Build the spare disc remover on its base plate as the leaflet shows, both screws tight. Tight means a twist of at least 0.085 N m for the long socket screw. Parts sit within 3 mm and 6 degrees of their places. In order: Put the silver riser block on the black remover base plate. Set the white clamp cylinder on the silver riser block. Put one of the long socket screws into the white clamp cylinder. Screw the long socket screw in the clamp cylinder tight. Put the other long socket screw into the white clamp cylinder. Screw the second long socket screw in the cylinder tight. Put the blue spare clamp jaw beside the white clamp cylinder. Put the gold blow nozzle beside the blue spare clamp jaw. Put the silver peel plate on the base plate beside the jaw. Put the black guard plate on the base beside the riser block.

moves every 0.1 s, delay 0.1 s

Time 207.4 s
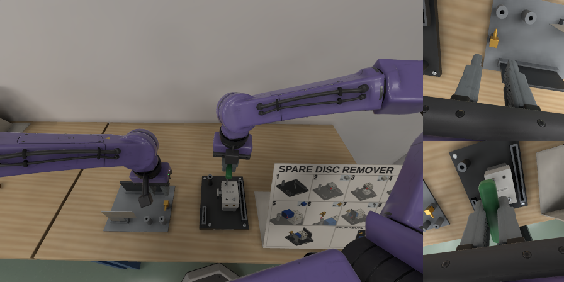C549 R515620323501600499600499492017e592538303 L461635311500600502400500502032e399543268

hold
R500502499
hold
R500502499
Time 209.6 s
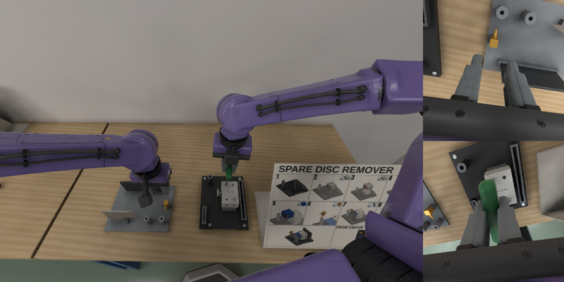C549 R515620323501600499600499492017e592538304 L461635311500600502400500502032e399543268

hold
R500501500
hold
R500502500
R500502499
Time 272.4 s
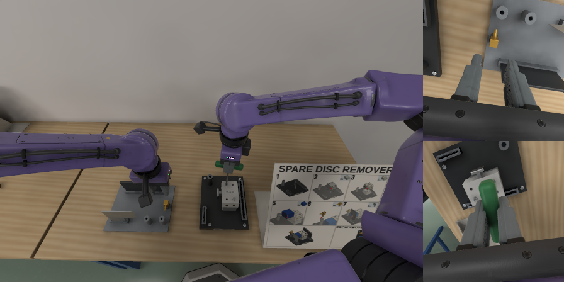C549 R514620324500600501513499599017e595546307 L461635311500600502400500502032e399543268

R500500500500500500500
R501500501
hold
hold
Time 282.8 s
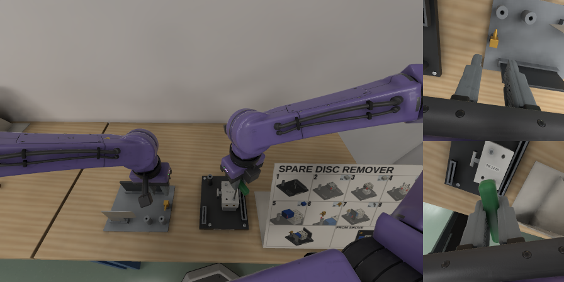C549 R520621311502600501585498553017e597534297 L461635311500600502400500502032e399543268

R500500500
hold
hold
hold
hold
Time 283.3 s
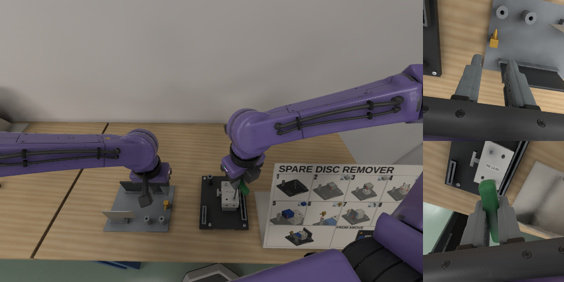C549 R520620311501600501585498553017e597534297 L461635311500600502400500502032e399543268

hold
R500500500500501500500
R501501500500505501500
R501501499501508501500
R499502499501511500500
R500502500500512500500
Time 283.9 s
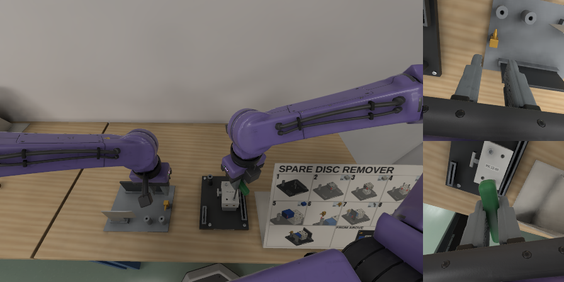C549 R520620311501600501588499548017e597533296 L461635311500600502400500502032e399543268

R500502501499512500500
R499502501499512500500
R500502500500512500500
R500502500500512500500
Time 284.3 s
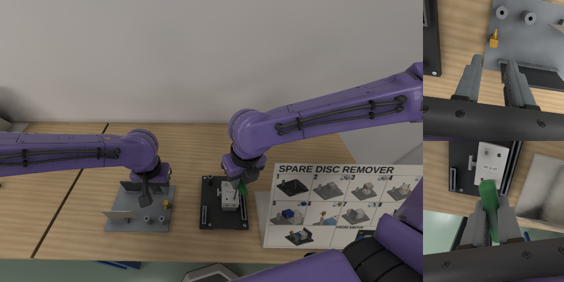C549 R520620311501600500594498535017e596531295 L461635311500600502400500502032e399543268

R501502500500512501500
R499501500500512500500
R499502500500512500500
R500502500500512500500
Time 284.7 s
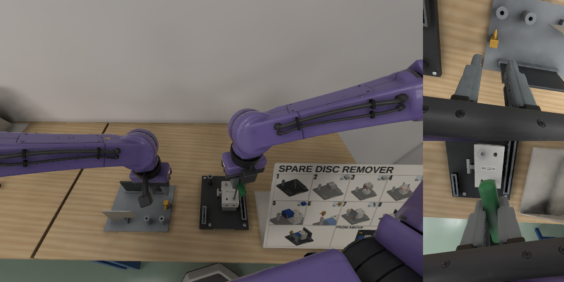C549 R520620311501600501598499522017e595530294 L461635311500600502400500502032e399543268

R501502500500512501500
R501502500500512501500
R499501500500512500500
R500502500500512500500
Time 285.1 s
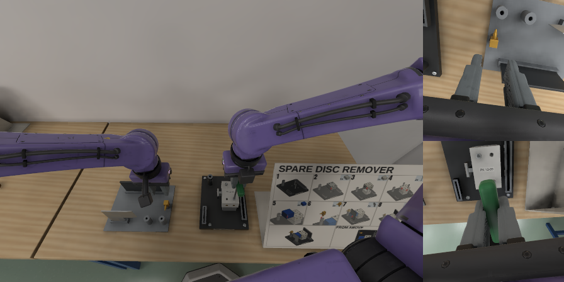C549 R521621311501600501600499508017e594528293 L461635311500600502400500502032e399543268

R500502500500512500500
R499502500500512500500
R499501500500512500500
R499502500500512500500
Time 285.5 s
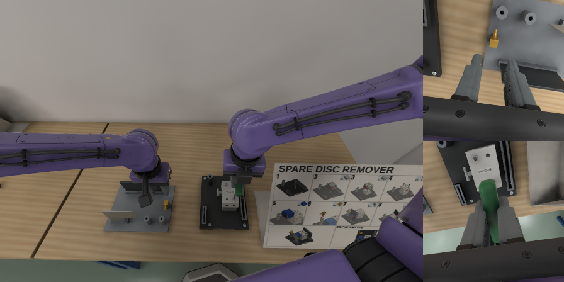C549 R521621311501600500600499494017e592526292 L461635311500600502400500502032e399543268

R500502500500512501500
R500501500500512501500
R500500500500512501500
R499500500500512500500
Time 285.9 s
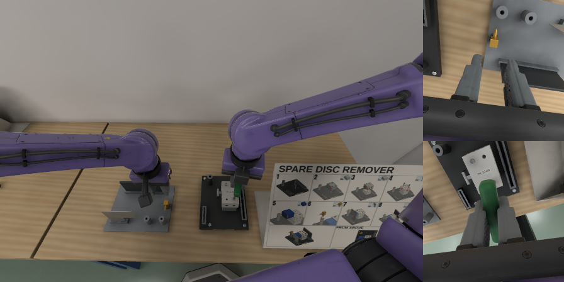C549 R521621310501600500598499480017e591524290 L461635311500600502400500502032e399543268

R500501500500512500500
R500502500500512500500
R500503500500512501500
R500503500500512501500
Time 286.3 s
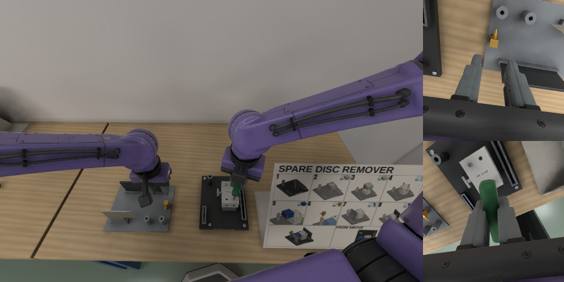C549 R521621311501600500594499466017e590523289 L461635311500600502400500502032e399543268

R499502500500512500500
R500500500500498500500
hold
hold
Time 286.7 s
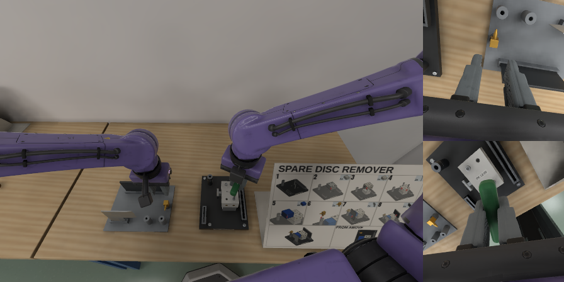C549 R521621311501600500592499460017e589522289 L461635311500600502400500502032e399543268

hold
hold
hold
R500501500500501500500
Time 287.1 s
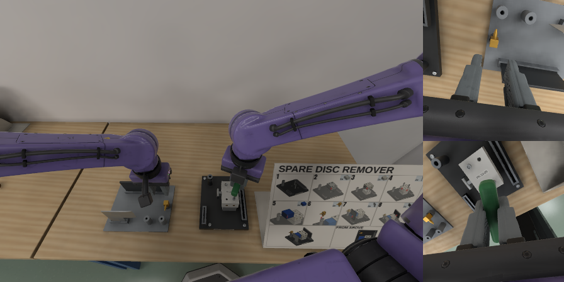C549 R521621310501600500593499464017e590522289 L461635311500600502400500502032e399543268

hold
R500502500500502500500
hold
R500502500500502500500
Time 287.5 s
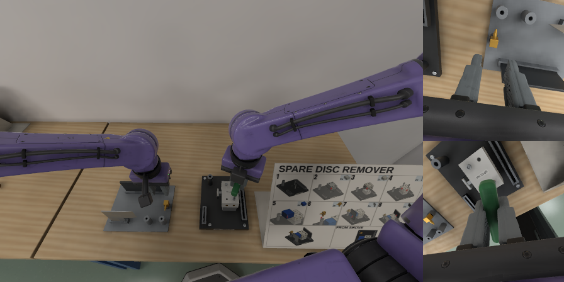C549 R521621311501600500593499462017e590522289 L461635311500600502400500502032e399543268

hold
R500501500500502500500
hold
R500501500500502500500
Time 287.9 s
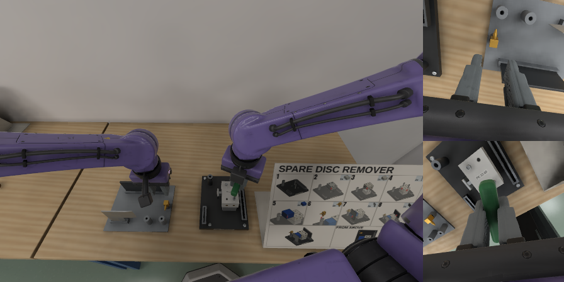C549 R521621310501600500592499460017e589522288 L461635311500600502400500502032e399543268

hold
R500502500
R500502500500502500500
hold
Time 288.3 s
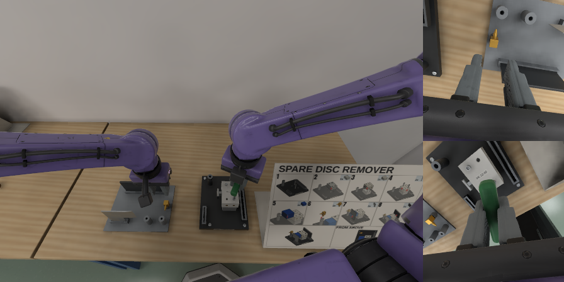C549 R521621311501600500591499459017e589522288 L461635311500600502400500502032e399543268

R500501500500502500500
R500501500500502500500
R500500500500500500500
hold
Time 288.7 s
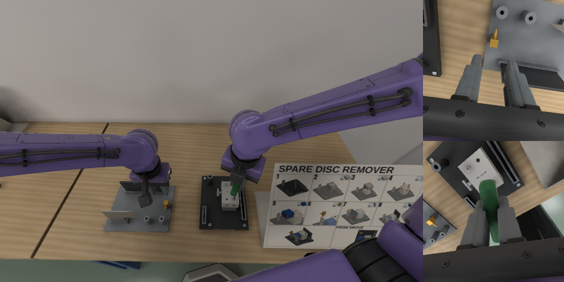C549 R521621310501600500591499458017e589522288 L461635311500600502400500502032e399543268

R500500500
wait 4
R500501500
R500501501500501500500
hold
hold
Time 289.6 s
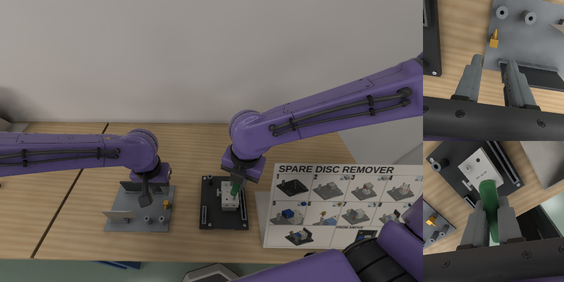C549 R521621311501600499591499458017e589522288 L461635311500600502400500502032e399543268

hold
R500499500501500500500
R500497500e506504502
R500494500501499500500e509506503
R500490501500498500500e511508503
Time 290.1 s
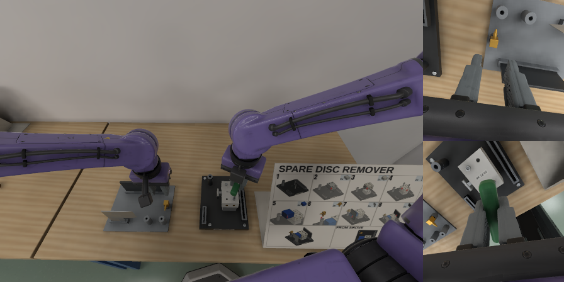C549 R521621310501600500591499458017e589522288 L461635311500600502400500502032e399543268

R500485502e512506500
R500481503e511505498
R502484507501501500500e512508501
R504489514500502500500e509509504
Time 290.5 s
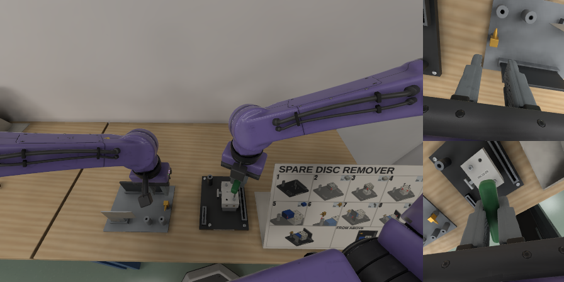C549 R521617311501600500592499460017e594525289 L461635311500600502400500502032e399543268

R506493523500503500500e506508505
R507495530500504500500e502506506
R507497533500504500500e499506507
R506497535500505500500e498506509
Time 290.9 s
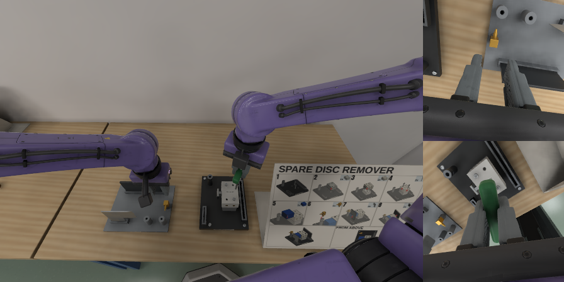C549 R523614319501600499590499457017e595528291 L461635311500600502400500502032e399543268

R507497537500505500500
R510497538500506500500
R517497533500509500500
R524498525500513500500
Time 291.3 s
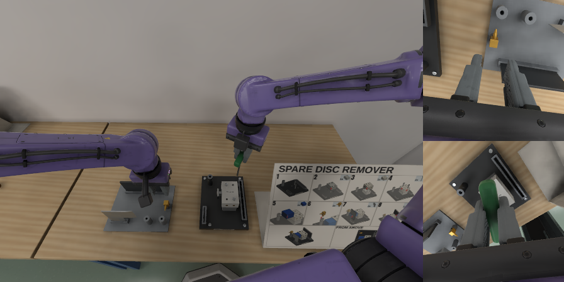C549 R525613330501600499588499452017e595529294 L461635311500600502400500502032e399543268

R532499516501517500500
R537500512501520500500
R539500511500522500500
R539501510500522499500
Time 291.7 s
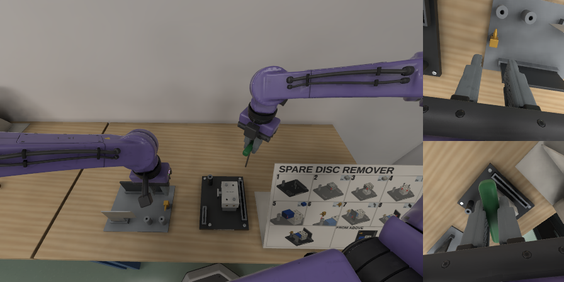C549 R536613338500600499576500435017e602531290 L461635311500600502400500502032e399543268

R539501509500522499500e519507485
R539502508500520499500
R540503505500518499500
R541503502500516499500e523515483
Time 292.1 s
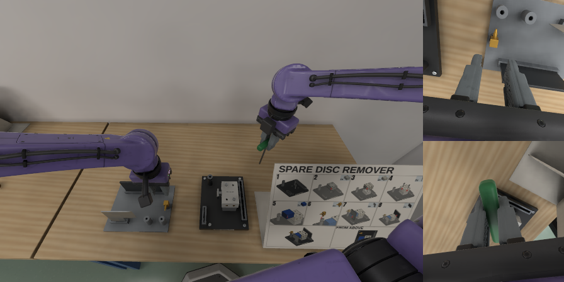C549 R549614341500600499557499418017e609534284 L461635311500600502400500502032e399543268

R541503500500515499500e536538486
R541503499500514499500e546565490
R542504499500514500500e545585493
R543505500500514499500e536590492
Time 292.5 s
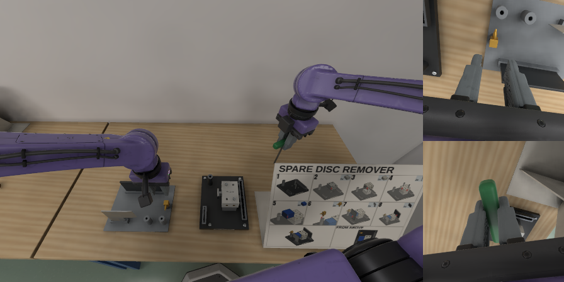C549 R563614341499600499542500409017e622552280 L461635311500600502400500502032e399543268

R542505501500514499500e523583492
R541504500500514498500
R542502499500514499500e508560486
R542500497500514499500
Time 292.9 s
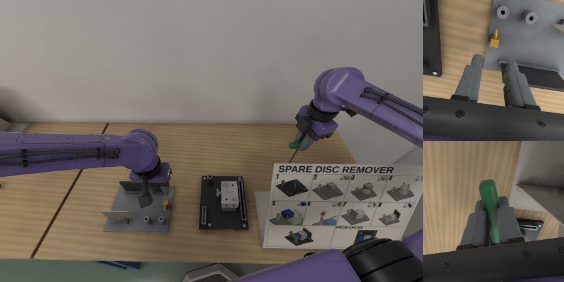C549 R577616341499600499527500404017e629579277 L460635311500600502400500502032e399543268

R542501495500514499500
R540502495500514498500e503521482
R538504498499513499500e503513483
R535505500499512499500e503504486
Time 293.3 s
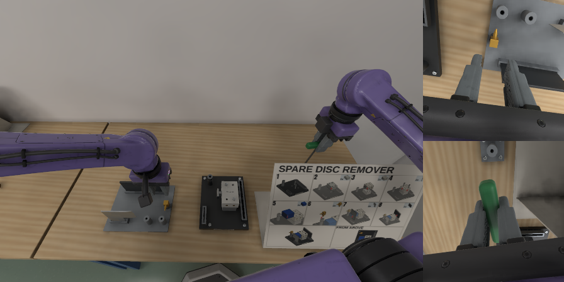C549 R590617340499600500511500401017e630589271 L460635311500600502400500502032e399543268

R526508501499509499500e502504489
R518511500500506499500e502502490
R510514499
R506516499
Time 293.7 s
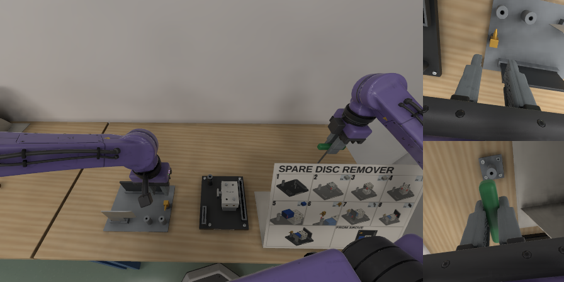C549 R599620340500600499501499400017e630591267 L460635311500600502400500502032e399543268

R502515500
R500513500
R500510501
R500507500
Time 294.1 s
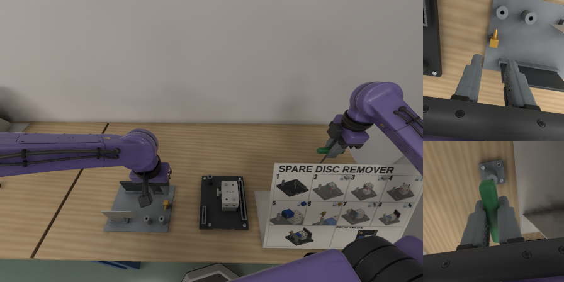C549 R600625340500600499500499400017e630593266 L461635311500600502400500502032e399543268

hold
R500501500
hold
hold
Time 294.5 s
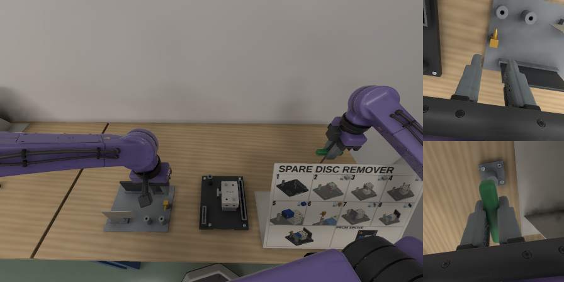C549 R600626340500600499500499400017e630593266 L461635311500600502400500502032e399543268

hold
R500500500
L500501500
Re499497499 Le501496503
R500500499e499494497 Le501493506
Re498490496 Le502489508
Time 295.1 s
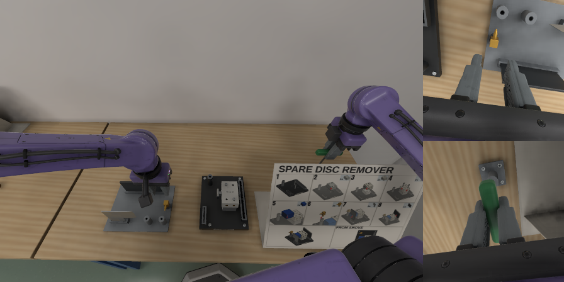C549 R600628340500600499500499400017e630594266 L461637311500600502400500502032e399543269

R500501499e498489496 Le502489508
Re498488496 Le502488508
R500500500e498489497 Le502489507
R500499500e498490497 L500499500e502490506
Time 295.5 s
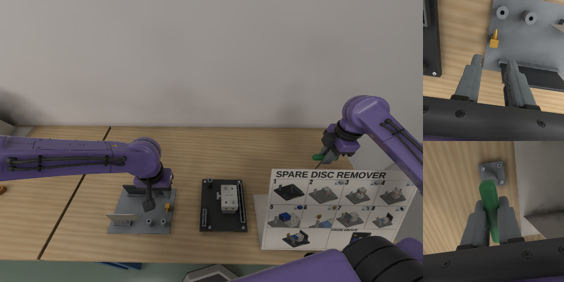C549 R600635340500600499500499400017e630597264 L461644311500600502400500502032e400547272

R500499500e499494498 Le501493504
hold
hold
hold
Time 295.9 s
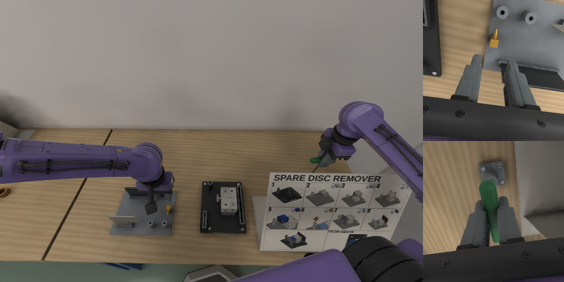C549 R600638340500600499500499400017e629598264 L461647311500600502400500502032e401548273

hold
Re502492500
Re504483500
Re505478500
Re505478499
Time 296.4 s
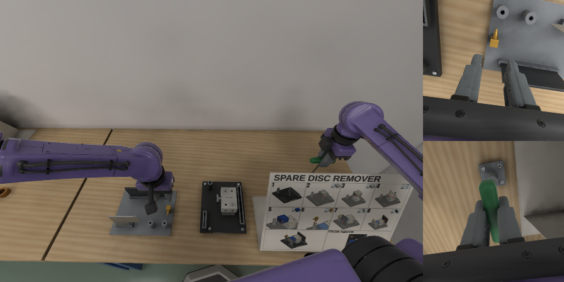C549 R600638340500600499500499400017e630595263 L461647311500600502400500502032e401548273

Re504480499
Re503482500
hold
Re501491501
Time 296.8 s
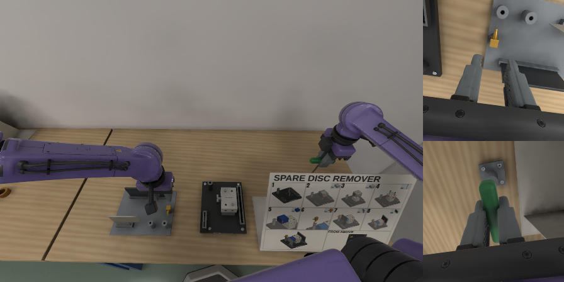C549 R600638340500600499500499400017e632589263 L461647311500600502400500502032e401548273

hold
hold
hold
hold
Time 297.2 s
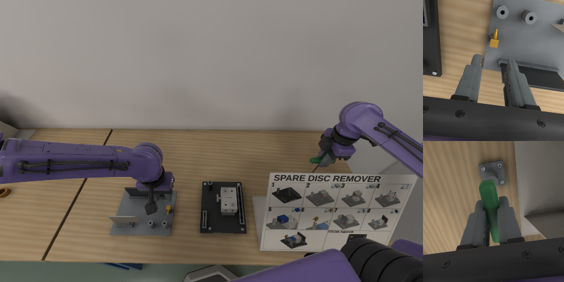C549 R600638340500600499500499400017e632587263 L461647311500600502400500502032e401548273

R500501501
R501502501
R501502502
hold
hold
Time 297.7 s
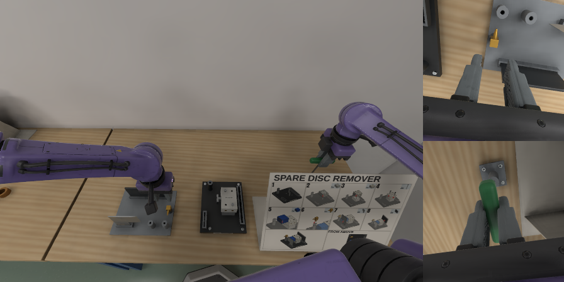C549 R601639341500600499500499400017e632587263 L461647311500600502400500502032e401548273

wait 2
R499500499
R499501498
hold
R500501499
